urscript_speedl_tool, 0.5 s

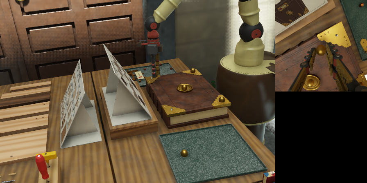R 45 707 1573, 0 100 -1, 24 1 97, 29. Base. Camera 1720, -3 46 89, 100 7 0

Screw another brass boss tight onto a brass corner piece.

speedl(in_tool([0.061, 0.096, 0.055, 0.00, -0.01, -0.05]), a=5)
rq_move(218)
set_base([0.000, 0.000, 0.000])
